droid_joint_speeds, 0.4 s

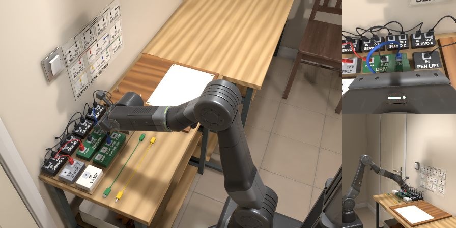R joints 1 30 83 2 25 -3, 694 -68 69, 67 1 -74, 1 -100 0, 14. Torso joints 251. Base. Camera 99 615 1045, 27 -63 -72, -91 -40 1

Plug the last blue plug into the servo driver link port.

[0.00, 0.01, 0.01, -0.03, -0.02, 0.02, 1.00, 0.000, 0.000, 0.000, 0.000]
